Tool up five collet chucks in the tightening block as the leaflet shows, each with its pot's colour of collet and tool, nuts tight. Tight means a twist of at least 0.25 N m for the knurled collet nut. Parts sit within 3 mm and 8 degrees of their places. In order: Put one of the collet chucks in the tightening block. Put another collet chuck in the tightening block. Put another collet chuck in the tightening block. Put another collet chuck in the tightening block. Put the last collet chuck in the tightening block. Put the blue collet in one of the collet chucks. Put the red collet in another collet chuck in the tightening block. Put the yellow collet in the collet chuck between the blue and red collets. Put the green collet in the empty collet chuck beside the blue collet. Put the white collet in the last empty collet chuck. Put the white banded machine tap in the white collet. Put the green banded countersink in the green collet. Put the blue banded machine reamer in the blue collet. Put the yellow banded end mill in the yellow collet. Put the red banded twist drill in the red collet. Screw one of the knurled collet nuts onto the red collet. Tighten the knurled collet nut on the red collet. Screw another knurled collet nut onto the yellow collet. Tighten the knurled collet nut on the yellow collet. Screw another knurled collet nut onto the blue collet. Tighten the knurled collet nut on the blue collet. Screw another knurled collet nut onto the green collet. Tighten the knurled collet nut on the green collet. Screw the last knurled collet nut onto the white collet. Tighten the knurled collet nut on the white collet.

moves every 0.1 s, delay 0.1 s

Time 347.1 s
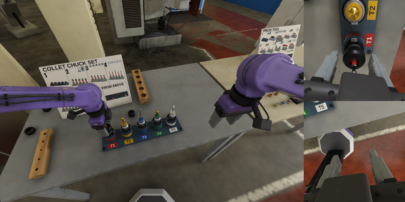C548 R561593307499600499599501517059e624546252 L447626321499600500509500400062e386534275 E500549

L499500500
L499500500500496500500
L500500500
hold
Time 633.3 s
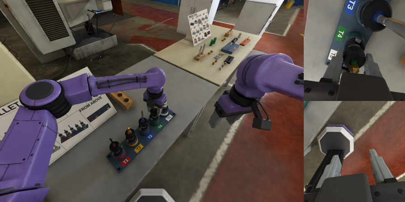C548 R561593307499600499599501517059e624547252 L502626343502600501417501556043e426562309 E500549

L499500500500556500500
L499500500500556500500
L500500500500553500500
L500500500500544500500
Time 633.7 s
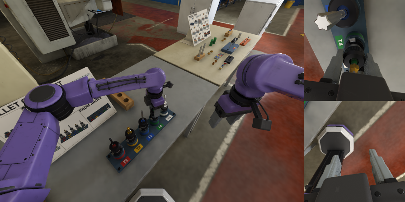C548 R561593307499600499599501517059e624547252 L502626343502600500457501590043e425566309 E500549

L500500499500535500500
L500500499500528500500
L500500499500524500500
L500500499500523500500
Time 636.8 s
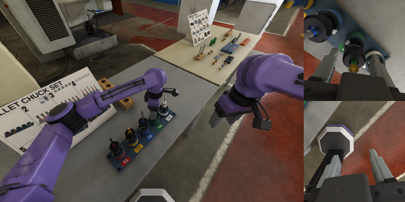C548 R561593307499600499599501517059e624547252 L502626344501600499519501598066e427585309 E500549

L500499500500457500500
L499500500500457500500
L499500500500457500500
L499500500500457500500
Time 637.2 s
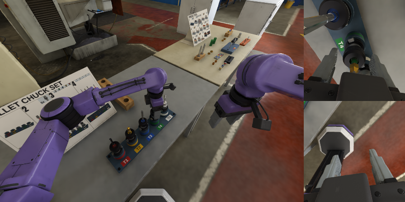C548 R561593307499600499599501517059e624547252 L502626343501600500468500595066e426579309 E500549

L500500500500457500500
L500499500501457500500
L500500500501457500500
L500500499500457499500
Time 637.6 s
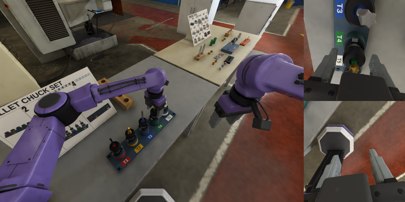C548 R561593307499600499599501517059e624547252 L502626343501600501429500571066e426574310 E500549

L500500500500457499500
L500499500500457499500
L500499500500457500500
L500499500500457500500
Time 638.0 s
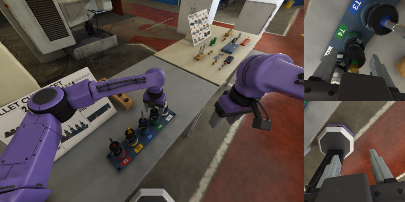C548 R561593307499600499599501517059e624547252 L502626343501600502405501531066e425569309 E500549

L500500500500457500500
L500500500500457500500
L500500500500457500500
L500499500500457500500
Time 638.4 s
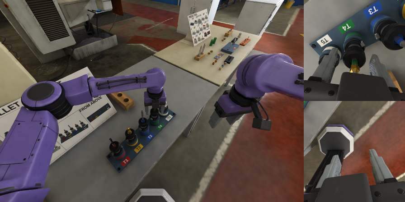C548 R561593307499600499599501517059e624546252 L502626343500600502401501486066e426563309 E500549

L500500500500457500500
L500500500500457500500
L499500500500457500500
L499499500500457500500
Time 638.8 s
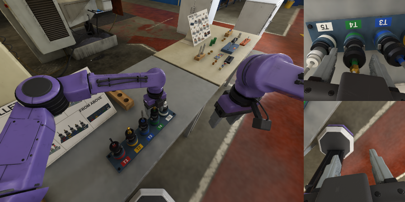C548 R561593307499600499599501517059e624546252 L503626343499600502418501443066e427557308 E500549

L500499500500457500500
L500499500500457500500
L500500500500461500500
L500500500500473500500
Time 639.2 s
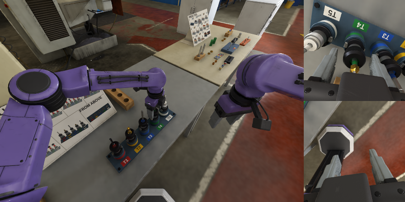C548 R561593307499600499599501517059e624546252 L503626343499600502452501412066e429552307 E500549

hold
hold
hold
hold
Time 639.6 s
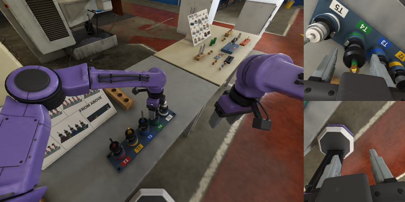C548 R561593307499600499599501517059e624546252 L503626343498600501469501405066e431549306 E500549

hold
L500500499
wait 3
L500500499500500500496
hold
L500500500500500500496
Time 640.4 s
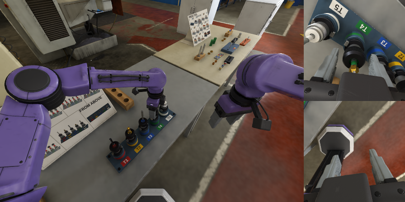C548 R561593307499600499599501517059e624547252 L503626343498600501469501405062e431549306 E500549

hold
L499500501500500500496
hold
L499500500500500500496
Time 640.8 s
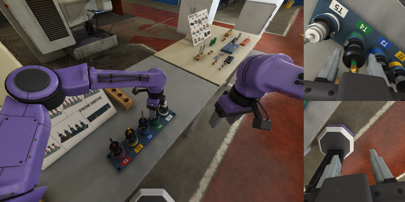C548 R561593307499600499599501517059e624547252 L503626343498600501468501405054e431549306 E500549

hold
L500500500500500500496
hold
L500499500500500500496
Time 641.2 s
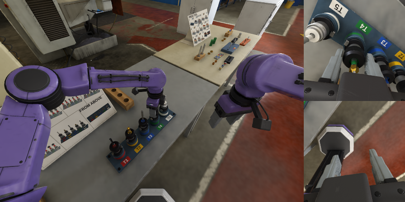C548 R561593307499600499599501517059e624547252 L503626343498600501469501405046e430549306 E500549

hold
L500500500500500500496
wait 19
L500500500500506500500
L500500500500521500500
